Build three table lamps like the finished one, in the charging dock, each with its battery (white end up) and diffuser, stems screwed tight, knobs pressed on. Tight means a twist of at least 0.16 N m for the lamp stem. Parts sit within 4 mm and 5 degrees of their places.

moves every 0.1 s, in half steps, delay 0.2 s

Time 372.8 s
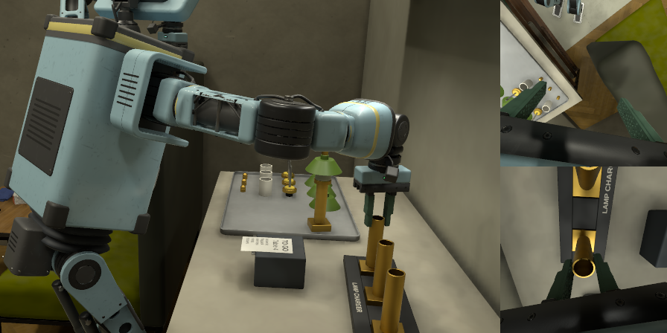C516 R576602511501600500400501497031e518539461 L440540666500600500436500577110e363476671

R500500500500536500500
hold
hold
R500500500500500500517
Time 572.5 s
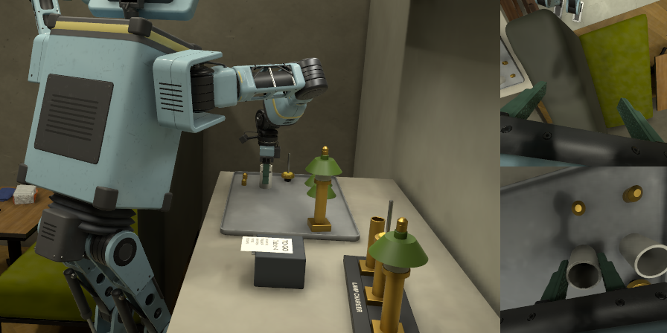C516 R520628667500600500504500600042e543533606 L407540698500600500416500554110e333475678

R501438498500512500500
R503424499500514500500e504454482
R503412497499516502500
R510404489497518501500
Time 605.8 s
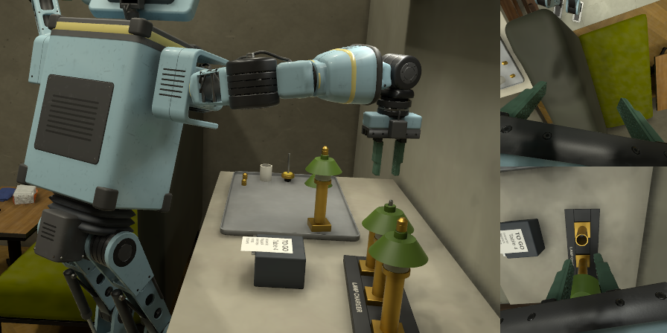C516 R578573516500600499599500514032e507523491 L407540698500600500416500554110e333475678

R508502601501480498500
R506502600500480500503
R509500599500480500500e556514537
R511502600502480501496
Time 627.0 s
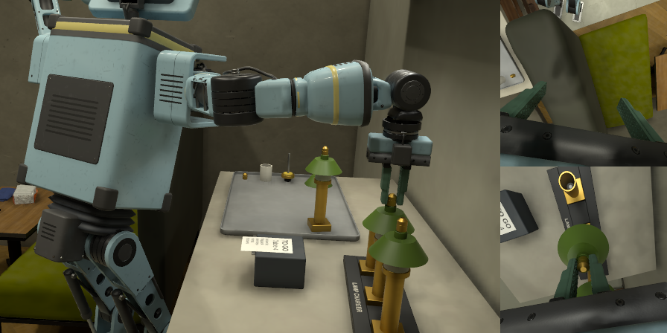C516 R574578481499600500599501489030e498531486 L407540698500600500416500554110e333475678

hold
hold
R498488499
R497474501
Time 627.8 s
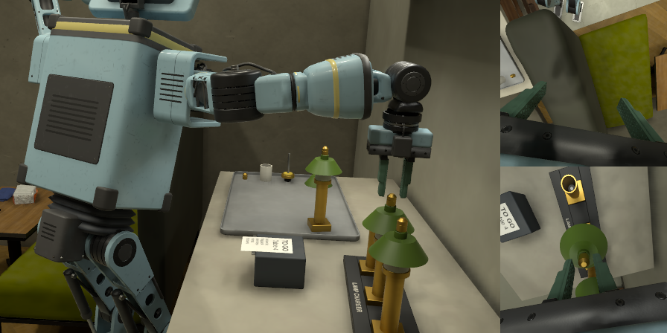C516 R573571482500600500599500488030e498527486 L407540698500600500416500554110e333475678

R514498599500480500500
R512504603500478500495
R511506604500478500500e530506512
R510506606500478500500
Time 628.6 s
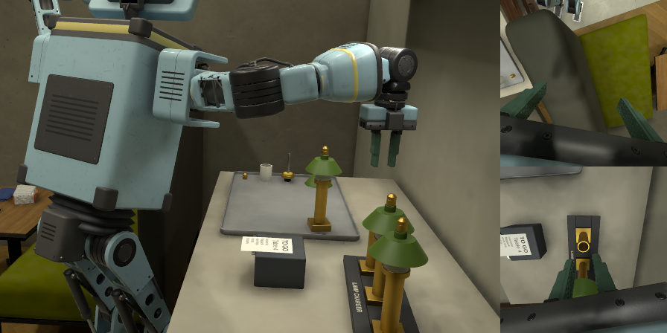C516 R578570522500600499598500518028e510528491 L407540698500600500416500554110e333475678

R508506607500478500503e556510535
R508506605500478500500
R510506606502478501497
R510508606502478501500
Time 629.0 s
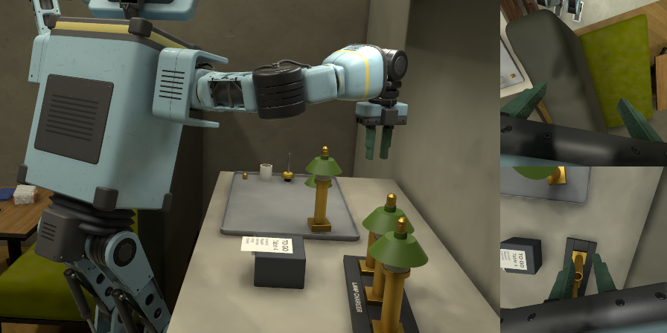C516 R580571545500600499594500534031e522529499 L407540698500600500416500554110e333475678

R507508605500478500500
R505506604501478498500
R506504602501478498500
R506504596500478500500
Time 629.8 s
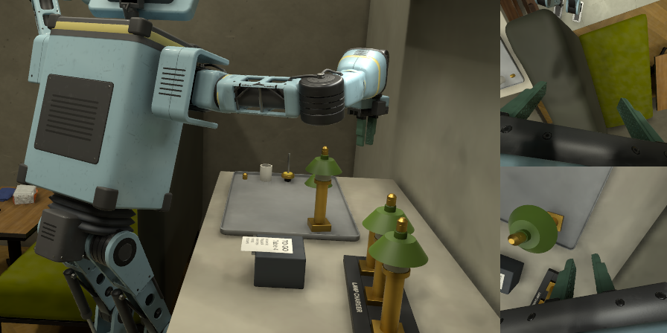C516 R582574588500600499579500562026e545536525 L407540698500600500416500554110e333475678

R502504538501492498500
R503504528503494499500
R501502516
R500500504500498500500
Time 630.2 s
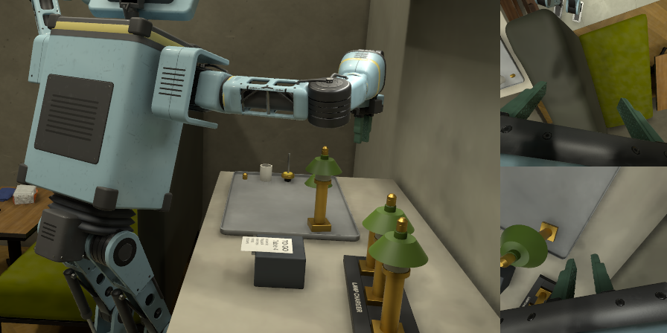C516 R583575598500600499574500568024e548538533 L407540698500600500416500554110e333475678

R500500500
hold
hold
R497502505
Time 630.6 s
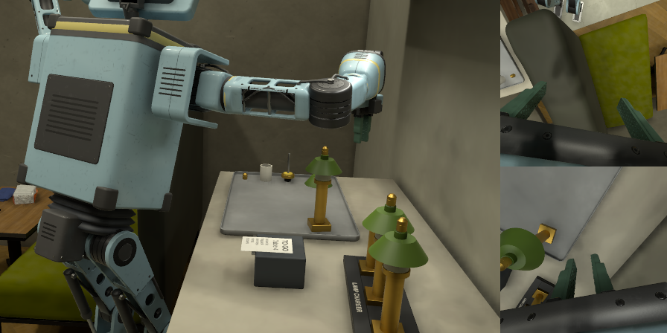C516 R583575600500600500573500568024e548538533 L407540698500600500416500554110e333475678

R495508515501496503500
R489516533502492505500
R484524550503488508500e512502532
R478530567504484511500
R472532580506482511500e517502554
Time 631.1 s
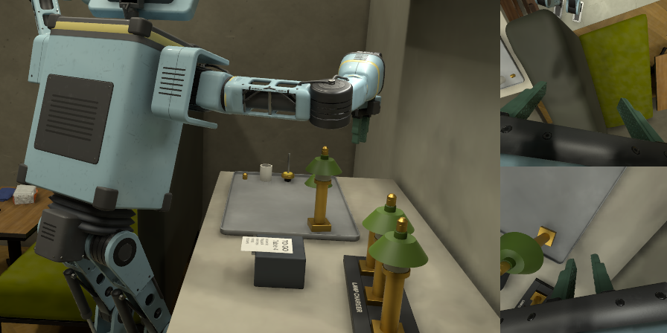C516 R581578605498600501570501571024e550539538 L407540698500600500416500554110e333475678

R462540592505478513500
R455536601506476511500e516502576
R448536606506474511500e511494580
R442536610504472511500e507490589
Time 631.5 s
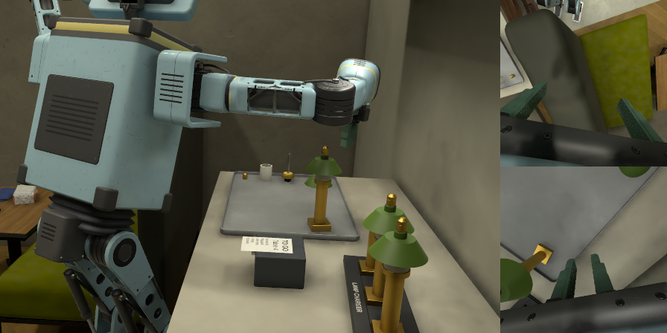C516 R574585623488599503558505581024e553540552 L407540698500600500416500554110e333476678

R437536607503472508500e503490594
R435532607504472506500e497482598
R438528599504474502500e490478597
R440524596501476498500e484472596
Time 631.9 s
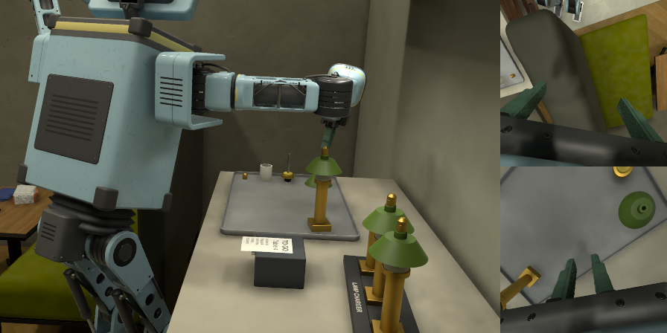C516 R561593646481598502540506591024e554537572 L407540698500600500416500554110e333475678

R446520587500478496500e479468594
R454516580502478492500e473468587
R462506573502480490500e466464577
R469506563501484487500e464464572
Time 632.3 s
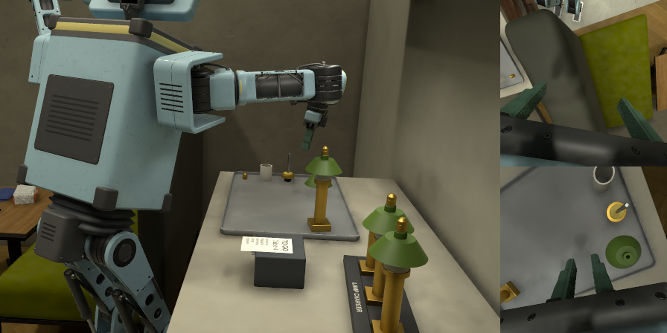C516 R549598666482598499523506597024e549531593 L407540698500600500416500554110e333476678

R476504557501486487500e464466563
R484500550503486488500e467470553
R489494543504488486500e467470542
R493492534503490488500e471474535
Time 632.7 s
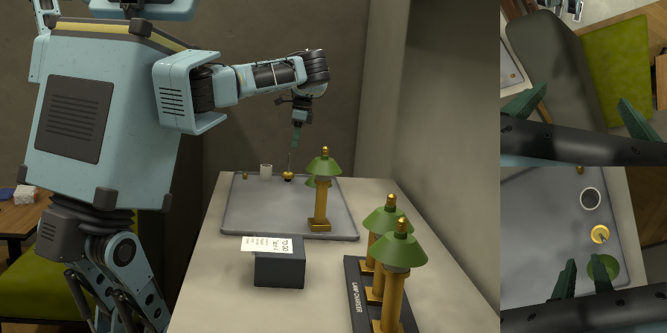C516 R543599679491600498511503599024e541524607 L407540698500600500416500554110e333476678

R494494526502494490500
R498498519501496494500e483488517
R499496511502498496500
hold
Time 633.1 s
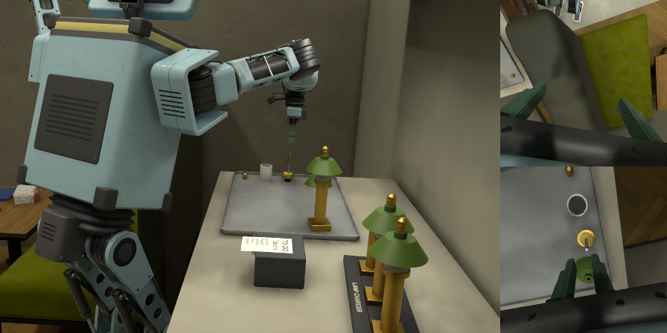C516 R541598686499600500505500600024e536520613 L407540698500600500416500554110e333475678

hold
hold
hold
R500508500
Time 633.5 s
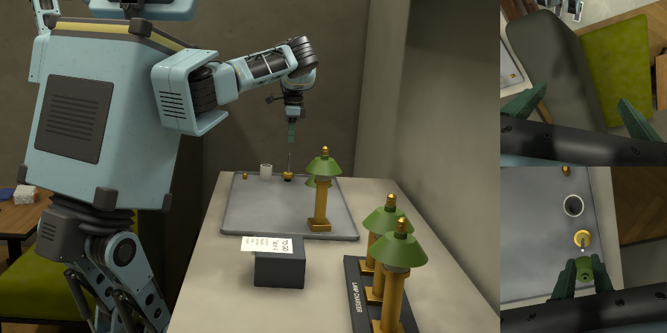C516 R541598687500600500504500600024e536519614 L407540698500600500416500554110e333476678

R500516500500500500503e504516502
R500526500
R499534497500500500494
R498544499
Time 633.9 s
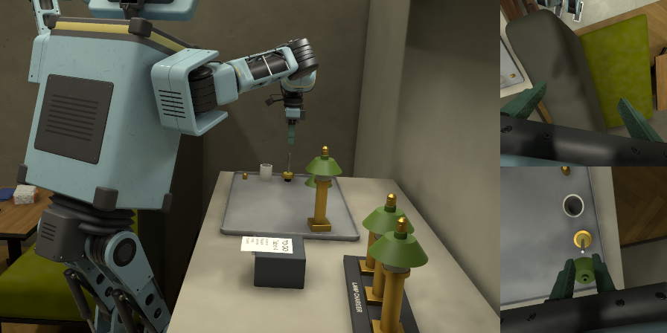C516 R541601687500600500504500600027e536522614 L407540698500600500416500554110e333475678

R500550500
R500548500
R498542499e503536503
R498534499
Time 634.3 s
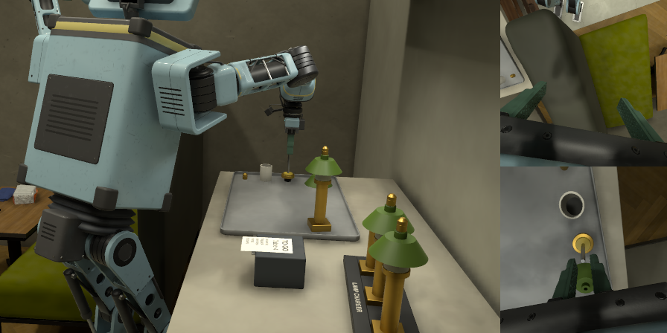C516 R541611687500600500504500600021e536527615 L407540698500600500416500554110e333475678

R501528498500500500500
R500524500498500499503
R500516500
R500508500500500500495
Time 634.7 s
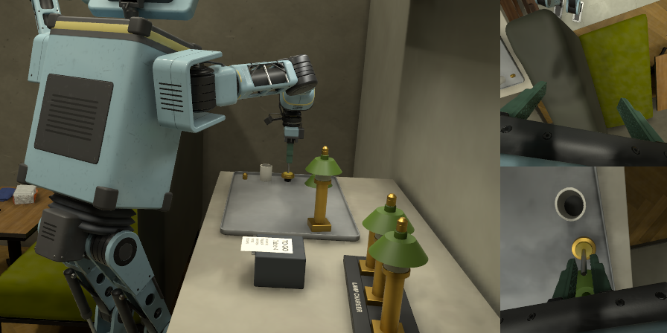C516 R541617687500600499504501600024e536532616 L407540698500600500416500554110e333475678

R500502500
hold
hold
hold
hold
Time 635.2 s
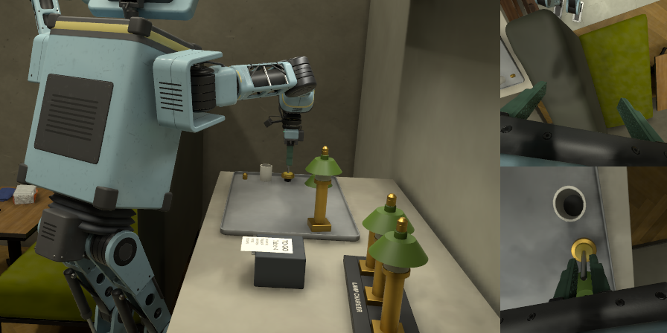C516 R541618687500600499504501600019e536533616 L407540698500600500416500554110e333475678

R500502500
R500508500
R500512500
R500512500
R500510500
R500512500
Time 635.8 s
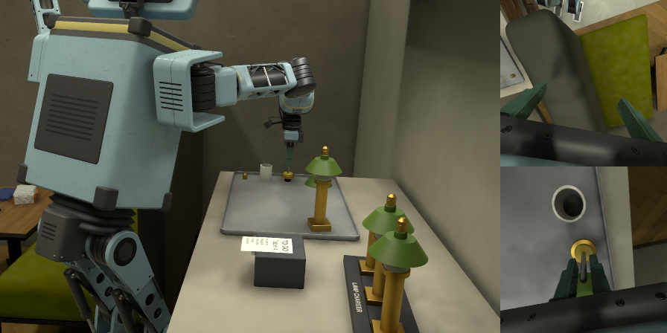C516 R541620687500600499504501600019e536534616 L407540698500600500416500554110e333475678

R500512500
R501512498
R501512498
R501512498
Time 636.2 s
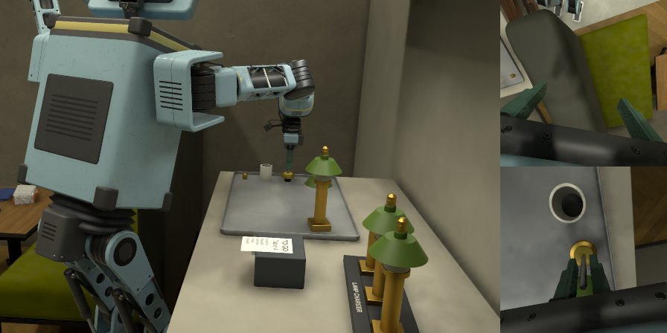C516 R541622687500600499504501600019e536536617 L407540698500600500416500554110e333475678

R500510500
R502508501503498499500
R502506501
R500502500500500500500
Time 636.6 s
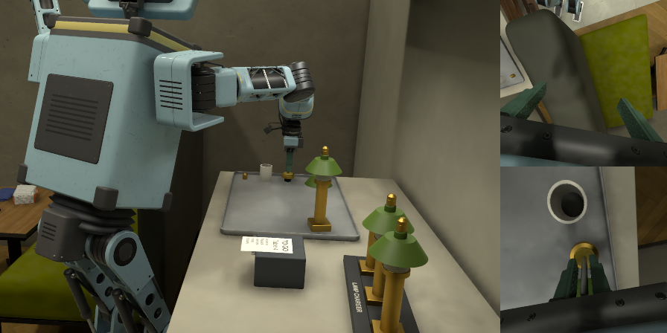C516 R541625687500600500504500600019e536537617 L407540698500600500416500554110e333475678

hold
hold
R500500500500500500481
hold
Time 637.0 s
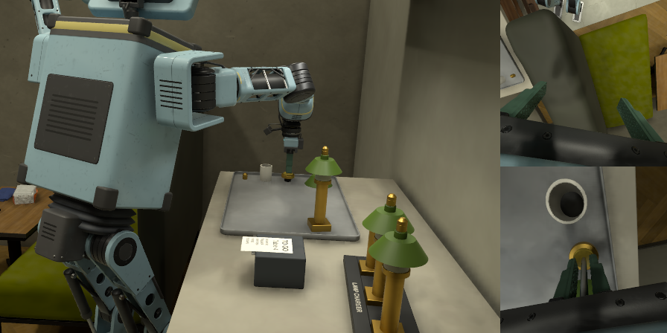C516 R541625687500600500504500600019e536537617 L407540698500600500416500554110e333475678

hold
hold
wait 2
R500488500500502500500
R500472500500506500500
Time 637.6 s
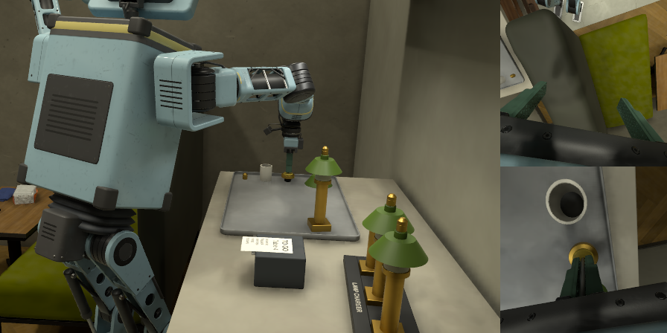C516 R541625687500600500503500600007e536537617 L407540698500600500416500554110e333475678

R502454501500510500500
R501444498500514500500
R504426495500516500500
R509416486500518500500
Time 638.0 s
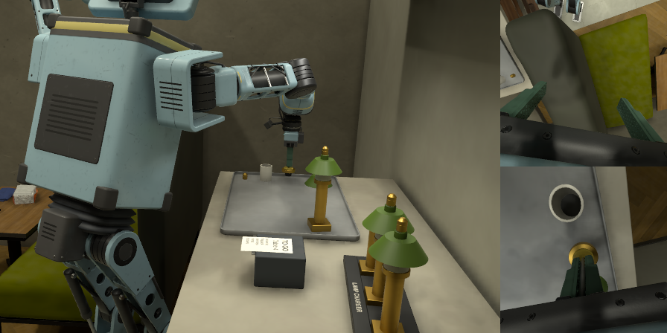C516 R541617687500600500511500599007e537532615 L407540698500600500416500554110e333475678

R517418468499522502500
R525426446499524502500
R535444430500522500500e530454430
R541460422498522499500e533472420
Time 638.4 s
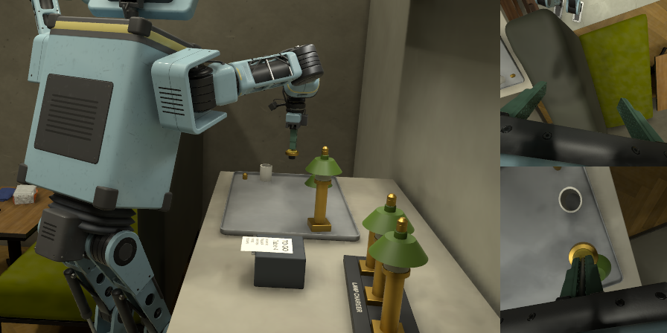C516 R545599680500600500526500597007e542522606 L407540698500600500416500554110e333475678

R543474416497522501500
R545478413499522502500
R545478413500522500500
R544480410498522499500e522512409
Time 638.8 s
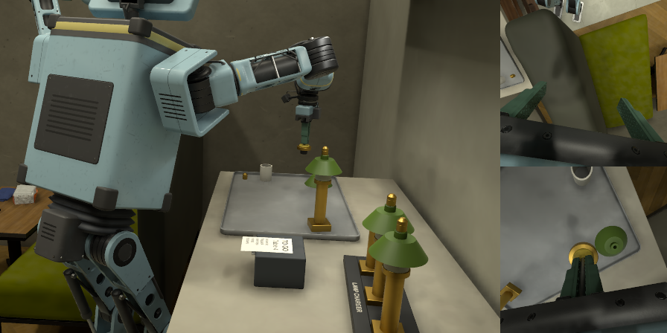C516 R554592662500600500542500591007e549517588 L407540698500600500416500554110e333475678

R544480410498522499500
R545480408500524500500
R545478413500524500500
R545480413500522500500
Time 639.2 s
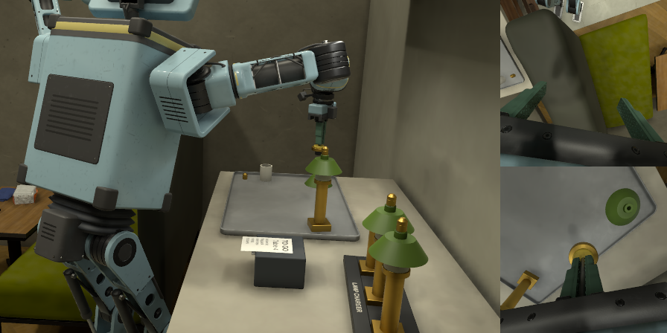C516 R564588643500600500556499583007e552520567 L407540698500600500416500554110e333475678

R545480413500522500500
R543482412497522501500
R539482412497522501500
R539482410500524500500
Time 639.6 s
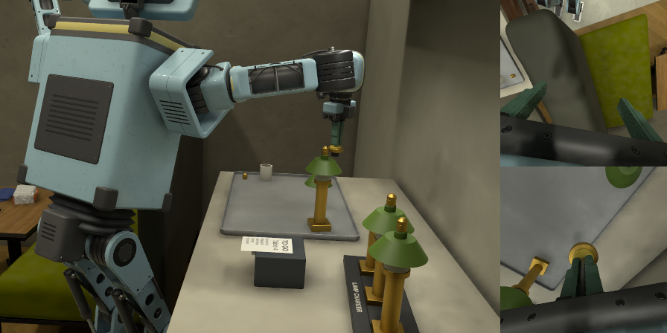C516 R573584624500600500570500572007e552524550 L407540698500600500416500554110e333475678

R538484409500524500500
R537486407498522499500
R530488406498522499500
R522488405500522500500
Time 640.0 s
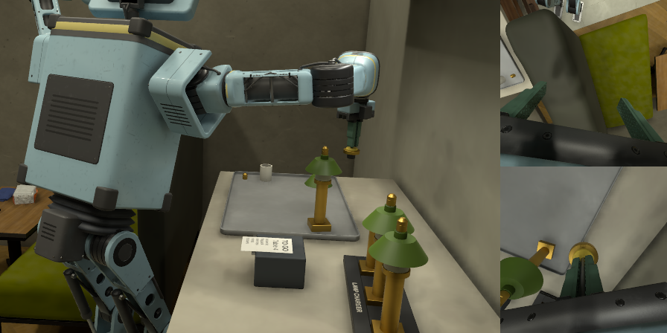C516 R582580604500600500581500559007e548531534 L407540698500600500416500554110e333475678

R515492401500522500500
R510494399498522499500
R502496400498522499500
R496498399500524500500e459540446
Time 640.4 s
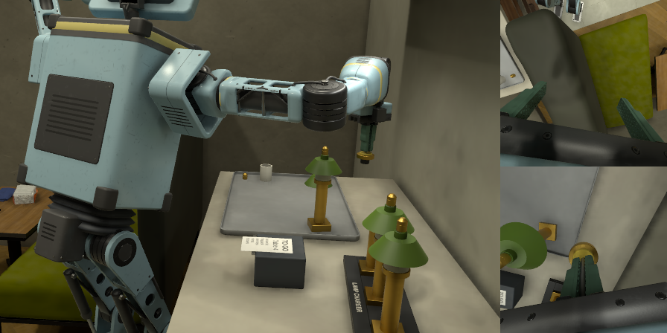C516 R585579583500600500590500544007e542541521 L407540698500600500416500554110e333475678

R491500401499524502500e455526444
R487502404497522501500e452512442
R485506400497522501500e446504442 Le498508504
R486502403500522500500e442492444
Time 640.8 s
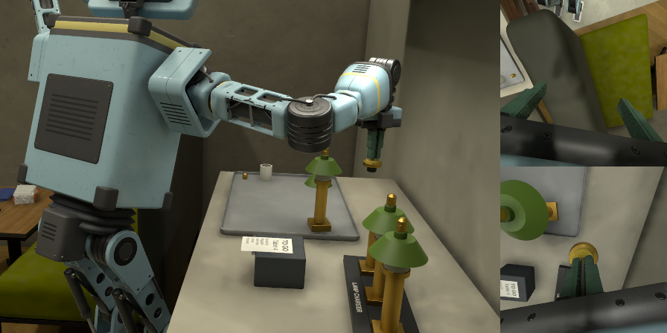C516 R584579561500600500596500528007e532547509 L407540698500600499416500554110e333475678

R485502398500522500500e439478445
R484500398500522500500e436468448 Le503498499
R483498399500522500500e436460453
R485500405500522500500e440454459
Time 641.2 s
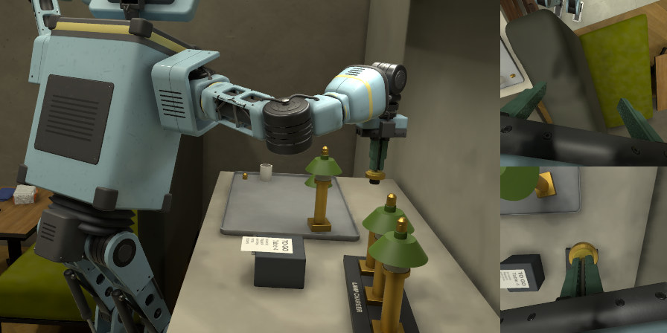C516 R581579539500600500599500512007e519543497 L407540698500600499416500554110e333476679

R487506414498520499500
R492504426498518499500
R494506438500514500500
R495502449500512500500
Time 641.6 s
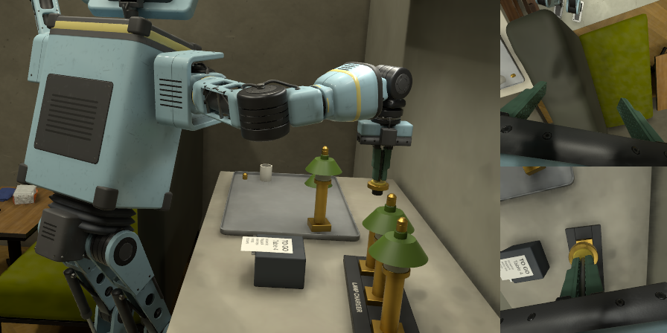C516 R578580520500600499600500497007e508537490 L407540698500600500416500554110e333475678

R494500462500508500500
R497500474500506500500
R498500486
hold
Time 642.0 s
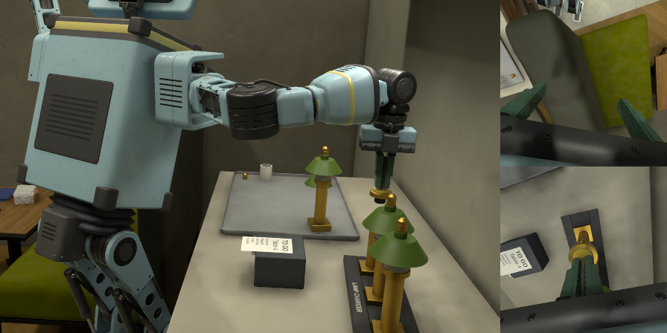C516 R577580512500600500599500490007e504537488 L407540698500600500416500554110e333475678

hold
hold
R500506500
R500512500
R500518500
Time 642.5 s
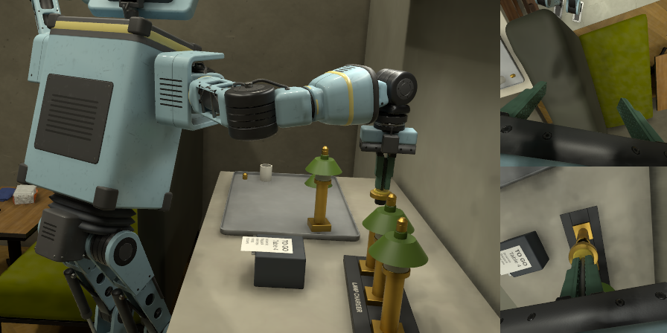C516 R577581511500600500599500489007e504537488 L407540698500600500416500554110e333475678

R499522502
R499524502e499512502
R501522503
R501518503
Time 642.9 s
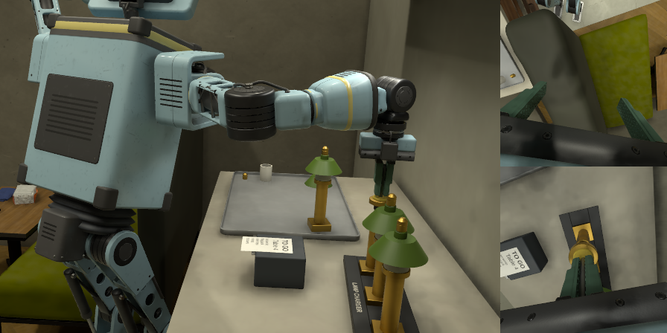C516 R577585511500600500599500489007e504538488 L407540698500600500416500554110e333475678

R501510503
R500508500
hold
R500500500
